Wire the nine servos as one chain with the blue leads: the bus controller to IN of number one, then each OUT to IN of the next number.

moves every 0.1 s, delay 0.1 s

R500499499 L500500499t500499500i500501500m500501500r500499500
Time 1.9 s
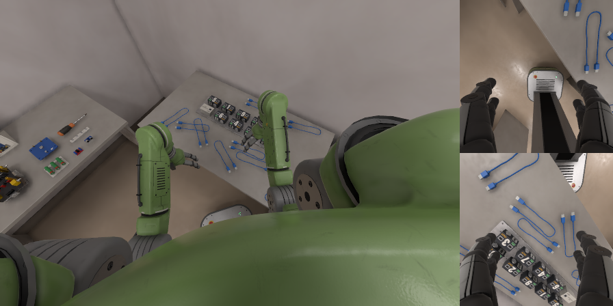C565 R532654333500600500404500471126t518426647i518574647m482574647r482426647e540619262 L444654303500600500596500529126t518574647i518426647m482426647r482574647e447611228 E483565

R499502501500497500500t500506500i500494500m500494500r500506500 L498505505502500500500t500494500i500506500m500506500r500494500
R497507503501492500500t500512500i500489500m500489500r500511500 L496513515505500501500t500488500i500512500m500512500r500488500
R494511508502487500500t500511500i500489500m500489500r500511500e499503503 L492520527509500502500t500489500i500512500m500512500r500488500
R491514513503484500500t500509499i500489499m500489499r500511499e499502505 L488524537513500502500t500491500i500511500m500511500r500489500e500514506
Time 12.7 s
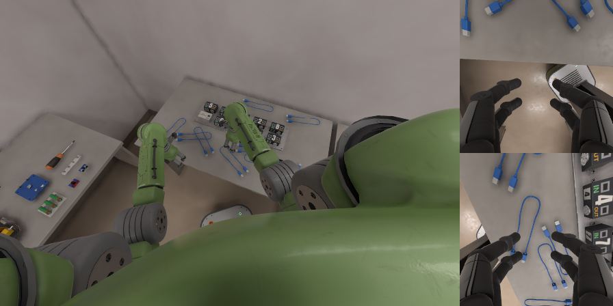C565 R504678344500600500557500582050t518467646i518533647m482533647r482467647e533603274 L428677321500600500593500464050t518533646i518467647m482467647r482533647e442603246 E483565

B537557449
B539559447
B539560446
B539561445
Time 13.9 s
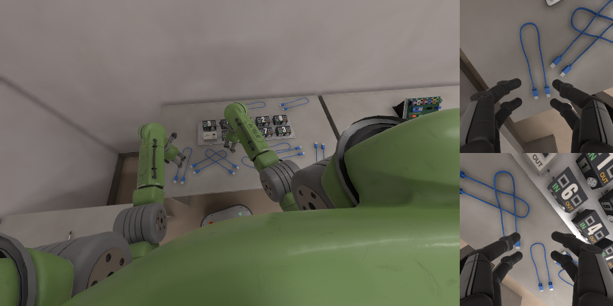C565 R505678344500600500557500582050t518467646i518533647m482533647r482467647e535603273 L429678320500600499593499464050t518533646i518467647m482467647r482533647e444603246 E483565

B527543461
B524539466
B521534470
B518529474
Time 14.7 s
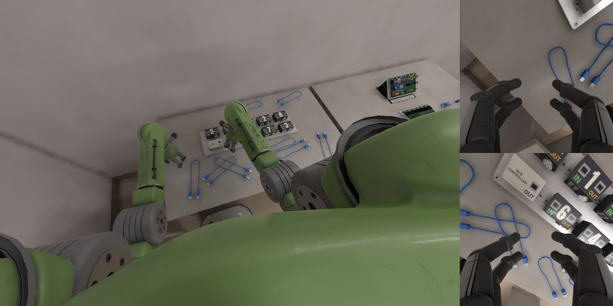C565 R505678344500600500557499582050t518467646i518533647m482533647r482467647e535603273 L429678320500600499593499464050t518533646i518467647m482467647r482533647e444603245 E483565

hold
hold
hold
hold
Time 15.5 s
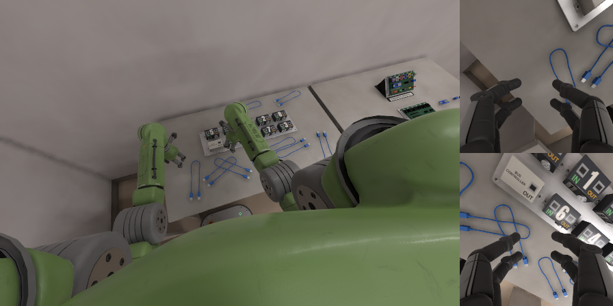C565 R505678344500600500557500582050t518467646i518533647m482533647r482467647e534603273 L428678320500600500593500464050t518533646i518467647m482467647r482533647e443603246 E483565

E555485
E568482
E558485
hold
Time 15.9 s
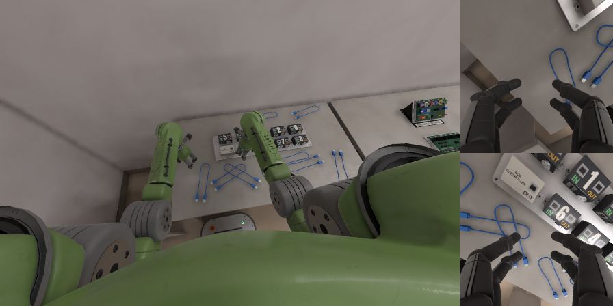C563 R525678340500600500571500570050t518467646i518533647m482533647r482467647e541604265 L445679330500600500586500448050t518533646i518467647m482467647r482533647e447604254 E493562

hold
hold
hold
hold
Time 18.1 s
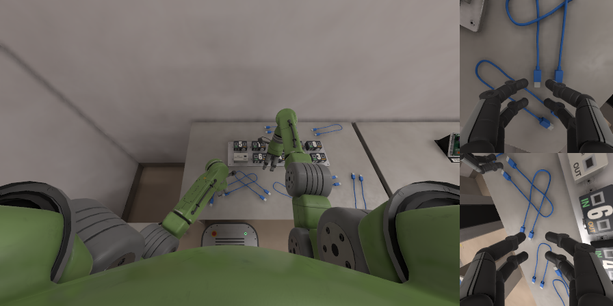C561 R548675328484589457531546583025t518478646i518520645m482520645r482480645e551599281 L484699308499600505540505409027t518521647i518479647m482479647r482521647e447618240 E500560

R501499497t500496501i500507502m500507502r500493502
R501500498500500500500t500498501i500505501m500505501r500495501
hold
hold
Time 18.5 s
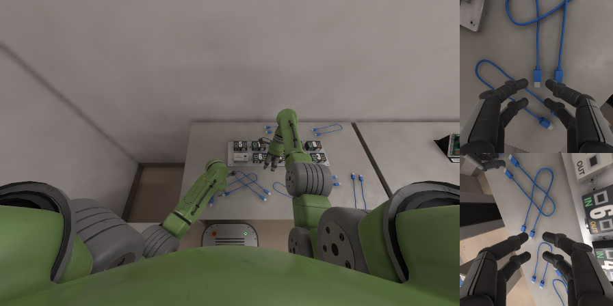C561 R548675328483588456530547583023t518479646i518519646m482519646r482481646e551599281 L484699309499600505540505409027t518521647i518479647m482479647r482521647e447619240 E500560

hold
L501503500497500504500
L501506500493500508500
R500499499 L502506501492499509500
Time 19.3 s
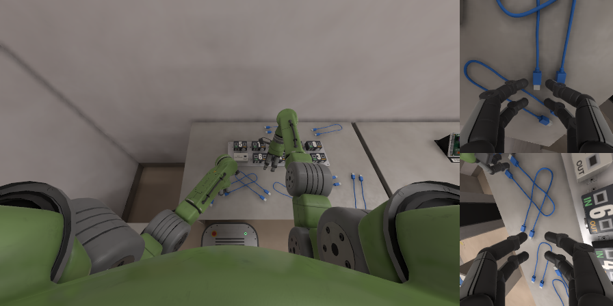C561 R548676328483588456530547583027t518478647i518521646m482521646r482479646e551599281 L485703309485599494541501409027t518521647i518479647m482479647r482521647e454619250 E500560

L498506498
L498503498501500500500
hold
hold
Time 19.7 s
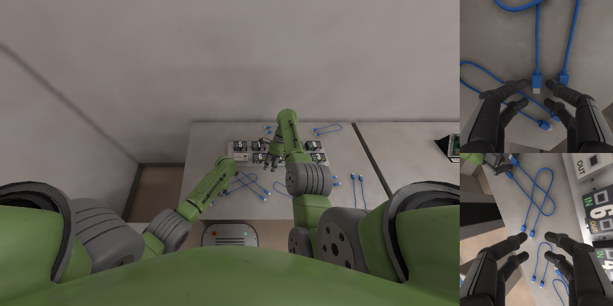C561 R549675328483588456530547583027t518478647i518521646m482521646r482479646e551599281 L484706309485599494541500409027t518521647i518479646m482479647r482521647e454620251 E500560

Lt500497500i500502500m500503500r500497500
Lt500495500i500505500m500506500r500494500
hold
Lt500495500i500505500m500506500r500494500
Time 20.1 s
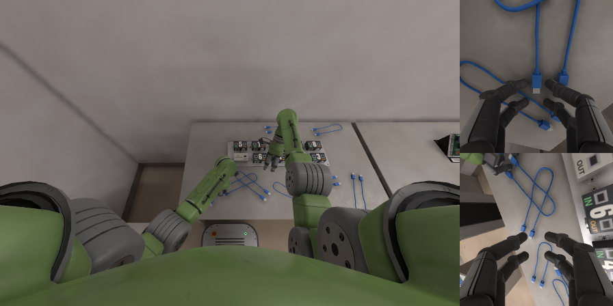C561 R548675328483588456530547583027t518478647i518521646m482521646r482479646e551599281 L484706309485599494541500409024t518520647i518480646m482481647r482519647e454620251 E500560

Lt500495500i500505500m500506500r500494500
L499502499t500495500i500505500m500506500r500494500
Lt500495500i500505500m500506500r500494500
Lt500497500i500502500m500506500r500494500
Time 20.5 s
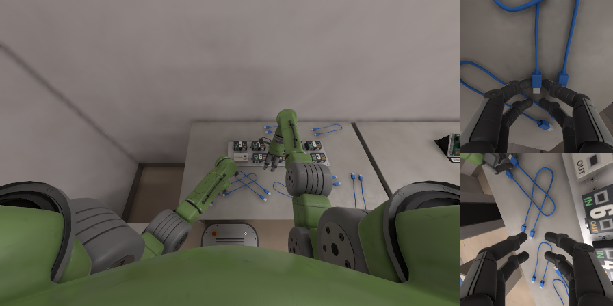C561 R548675328483588456530547583027t518478647i518521646m482521646r482479646e551599282 L484706309485599493541500409014t518515647i518485647m482488647r482512647e454620251 E500560

Lt500500499i500499500m500506500r500494500
Lt500492497i500510496m500509496r500491496
Lt500480491i500527487m500524485r500476485
Lt500470483i500540474m500537471r500463471
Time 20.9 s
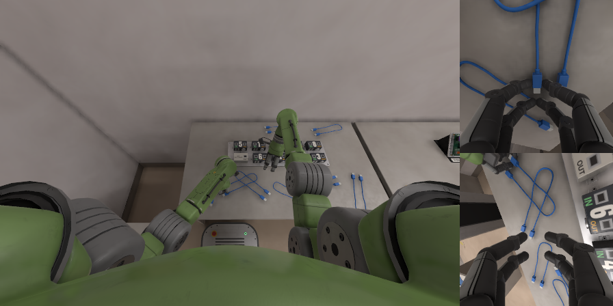C561 R548675328483588456530547583027t518478647i518521646m482521646r482479646e551599282 L484706309485599493541500409013t518515646i518486646m482493647r482507647e454620251 E500560

L499502498t500469481i500542471m500538469r500462469
Lt500469481m500538470r500462470
Lt500470482
hold
hold
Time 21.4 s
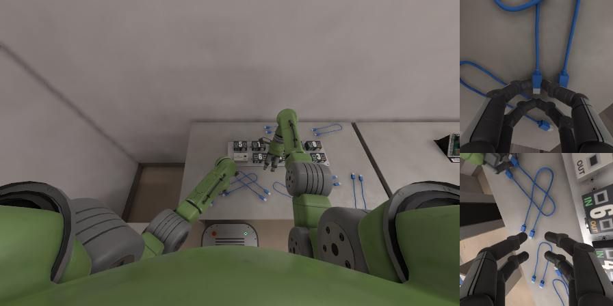C561 R548675328483588456530547583027t518478647i518521646m482521646r482479646e551599281 L484706309485599493541500409008t518512646i518488646m482495645r482505645e454620251 E500560

L499488498
L499474499
L501460500502500498500t500473485i500538475m500534475r500466475
L504453500505500495500t500470482i500541471m500537471r500463471
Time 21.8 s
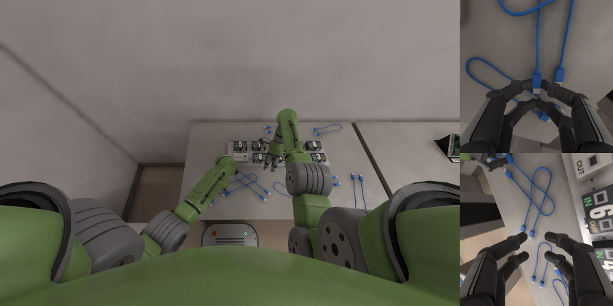C561 R548675328483588456530547583027t518478647i518521646m482521646r482479646e551599281 L484698308486599494541500409008t518512646i518488646m482495645r482505645e453618249 E500560

L511451501508500492500e490490484
Re500500500 L517453504510500490500e490501484
L522456506511501488500e492504488
L526458508511501488500e495499492
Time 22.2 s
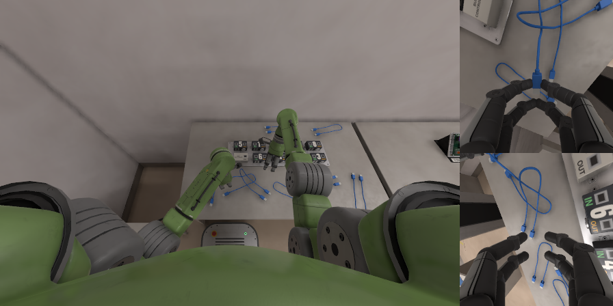C561 R549675328483588456530547583027t518478647i518521646m482521646r482479646e551599281 L490678311499600507541507409008t518512646i518488646m482495645r482505645e449615243 E500560

Re500500502 L528459508511501488500e497502495
L528459508511500488500t500472484i500539474m500535474r500465474e498504497
L527459507511500488500i500540473m500536473r500464473e498502498
L525458507511501488500t500474486i500537477m500533477r500467477e498499498
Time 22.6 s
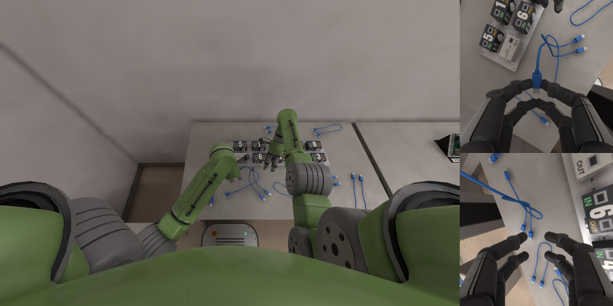C561 R548675328483588456530547583027t518478647i518521646m482521646r482479646e551598281 L503660314516596524542515411008t518512646i518488646m482495645r482505645e447615239 E500560

Re500499500 L521455506512501487500t501479490i500530483m500526483r500474483e497499497
L516453504512500487500t501486494i500521490m500518490r500482490e496499495
Re500499501 L509452501511500488500t500484493i500523489m500520489r500480489e496505495
L504451500512501488500t500485494i500521490m500518490r500482490e496506494
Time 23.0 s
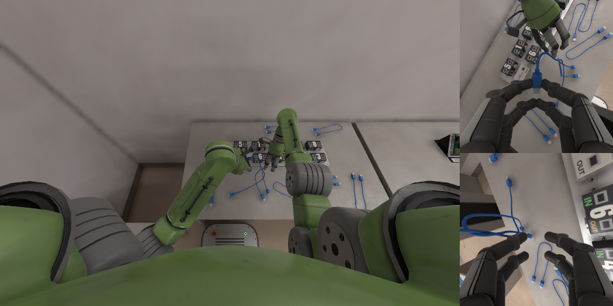C561 R548675328483588456530547583027t518478647i518521646m482521646r482479646e551599281 L512640317533586539545522414009t519513646i518488646m482495645r482505645e445615238 E500560

Re500500500 L501450500512501488500t500483493i500523489m500520489r500480489e496508495
L500452499511501488500t500480490i500527485m500524485r500476485e498506495
L500461499509500490500t500477488i500531482m500528482r500472482e498502496
Re500500500 L499473499506500493500t500474486i500535479m500532478r500468478e499502498
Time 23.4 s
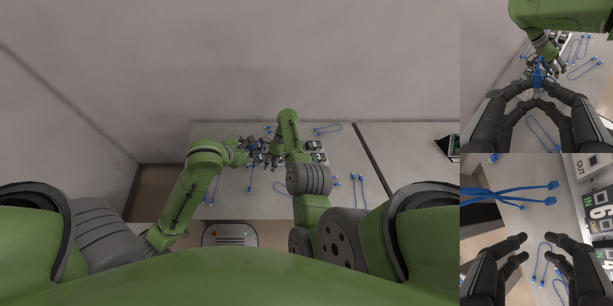C561 R548675328483588456530547583027t518478647i518521646m482521646r482479646e551598281 L513618318548571552549528417009t518513646i518488646m482495645r482505645e443617236 E500560

L500484500504500497500t500475487i500534480m500530480r500470480e500501500
Lt500482491i500526487m500522487r500478487
Lt500486493i500521490m500518490r500482490
hold
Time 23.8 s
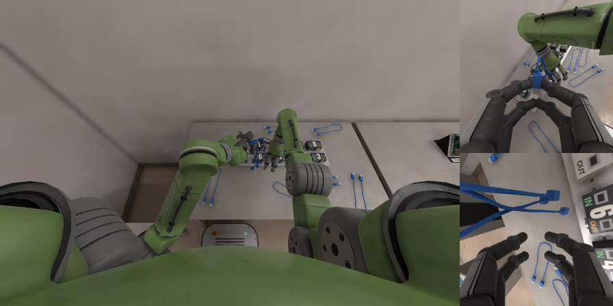C561 R548675328483588456530547583027t518478647i518521646m482521646r482479646e551599281 L513613318551566555550530419009t518513646i518488646m482495645r482505645e443618235 E500560

hold
L499499498500500499500
hold
hold
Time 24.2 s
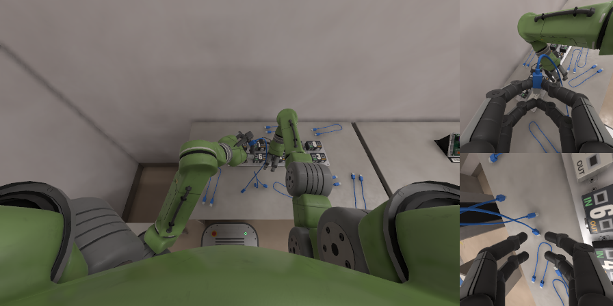C561 R548675328483588456530547583027t518478647i518521646m482521646r482479646e551599281 L513613318551566555550529419010t518513646i518488646m482495645r482505645e443618235 E500560

hold
hold
hold
hold
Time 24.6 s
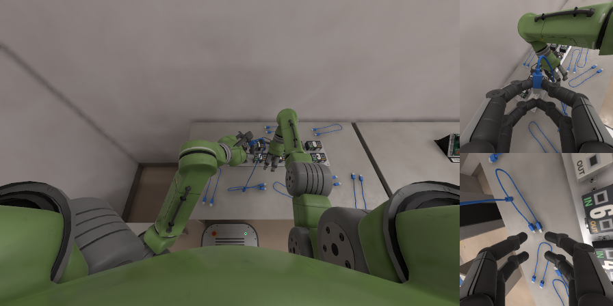C561 R548675328483588456530547583027t518478647i518521646m482521646r482479646e551599281 L513613318551566555550529418010t518513646i518488646m482495645r482505645e443618235 E500560

hold
hold
hold
hold
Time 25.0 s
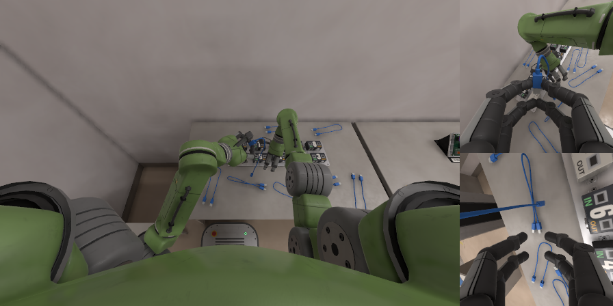C561 R548675328483588456530547583027t518478647i518521646m482521646r482479646e551599281 L513613318551566555550529419010t518513646i518488646m482495645r482505645e443618235 E500560

L500500499
hold
hold
hold
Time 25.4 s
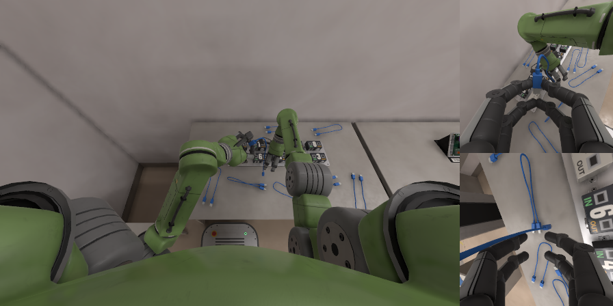C561 R548675328483588456530547583027t518478647i518521646m482521646r482479646e551599281 L513613318551566555550529418010t518513646i518488646m482495645r482505645e443618235 E500560

hold
hold
hold
hold
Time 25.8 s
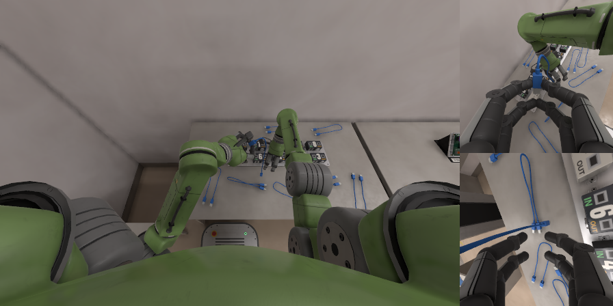C561 R548675328483588456530547583027t518478647i518521646m482521646r482479646e551599281 L513613318551566555550529418010t518513646i518488646m482495645r482505645e443618235 E500560

hold
hold
hold
hold
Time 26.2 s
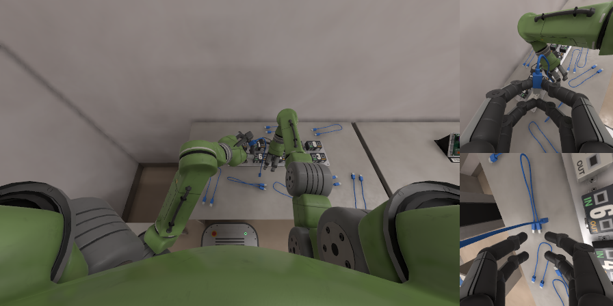C561 R548675328483588456530547583027t518478647i518521646m482521646r482479646e551599281 L513613318551566555550529418010t518513646i518488646m482495645r482505645e443618235 E500560

hold
hold
hold
hold
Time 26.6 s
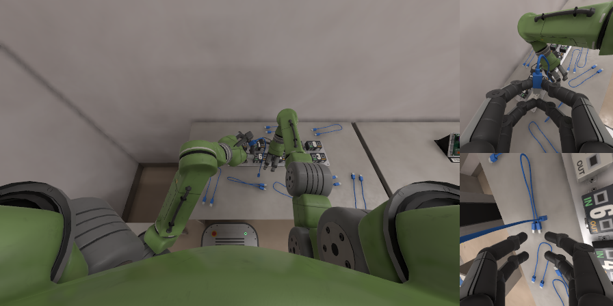C561 R548675328483588456530547583027t518478647i518521646m482521646r482479646e551599281 L513613318551566555550529418010t518513646i518488646m482495645r482505645e443618235 E500560

hold
hold
hold
hold
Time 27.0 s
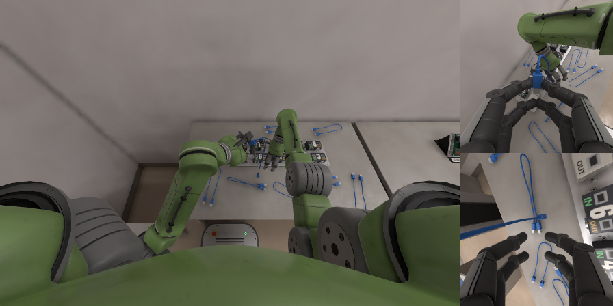C561 R548675328483588456530547583027t518478647i518521646m482521646r482479646e551599281 L513613318551566555550529418010t518513646i518488646m482495645r482505645e443618235 E500560

Li499521490
Li499521490
Li499521490
Li499521490
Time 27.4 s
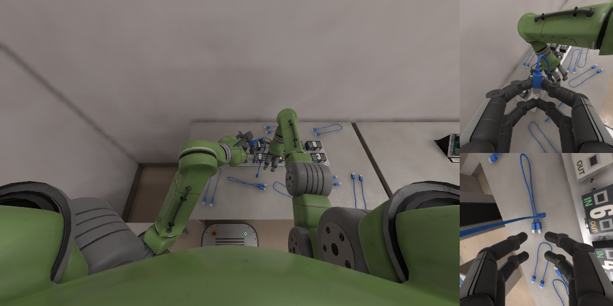C561 R548675328483588456530547583027t518478647i518521646m482521646r482479646e551599281 L513613318551566555550529418010t518513646i518488646m482495645r482505645e443618235 E500560

Li499521490
Li499521490
Li499521490
Li499521490
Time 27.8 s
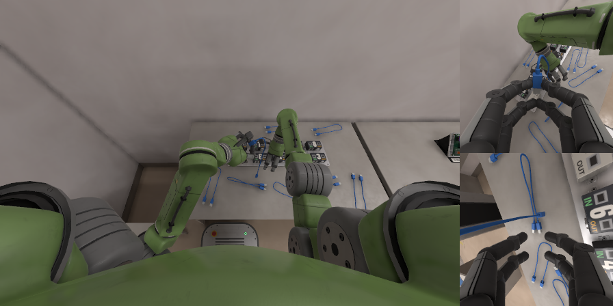C561 R548675328483588456530547583027t518478647i518521646m482521646r482479646e551599281 L513613318551566555550529418010t518513646i518488646m482495645r482505645e443618235 E500560

Li498521490
Li498521490
Li498521490
Li498521490
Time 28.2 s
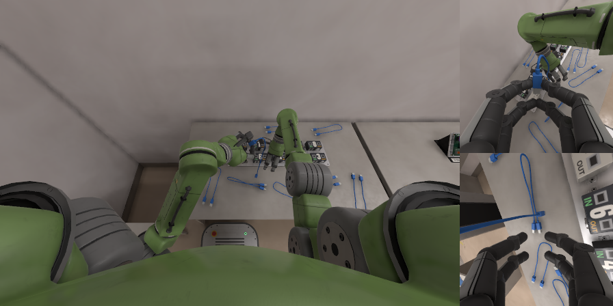C561 R548675328483588456530547583027t518478647i518521646m482521646r482479646e551599281 L513613318551566555550529418010t518513646i518488646m482495645r482505645e443618235 E500560

Li498521490
Li498521490
Li498521490
Li498521490
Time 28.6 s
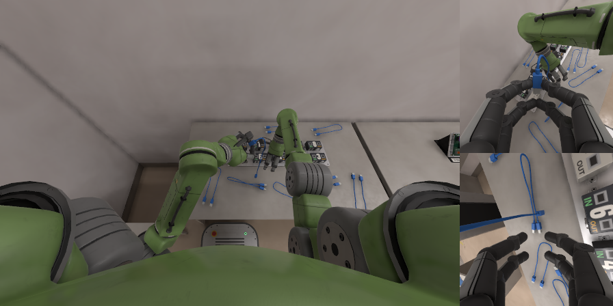C561 R548675328483588456530547583027t518478647i518521646m482521646r482479646e551599281 L513613318551566555550529418010t518513646i518488646m482495645r482505645e443618235 E500560

Li498521490
Li498521490
Li498521490
Li498521490
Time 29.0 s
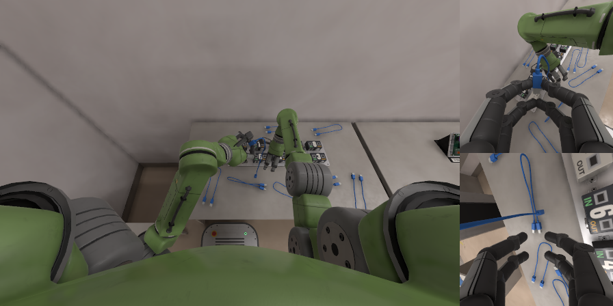C561 R548675328483588456530547583027t518478647i518521646m482521646r482479646e551599281 L513613318551566555550529418010t518513646i518488646m482495645r482505645e443618235 E500560

Li498521490
Li498521490
Li498521490
Li498521490
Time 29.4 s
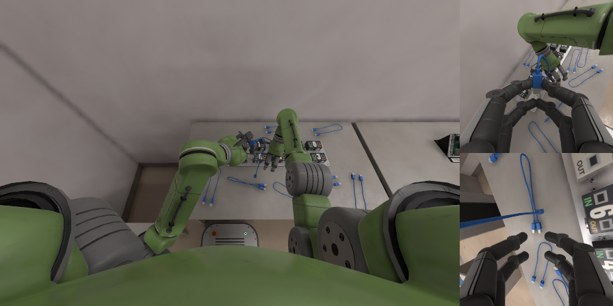C561 R548675328483588456530547583027t518478647i518521646m482521646r482479646e551599281 L513613318551566555550529419010t518513646i518488646m482495645r482505645e443618235 E500560

Li498521490
Li498521490
Li498521490
Li498521490
Li498521490
Li498521490
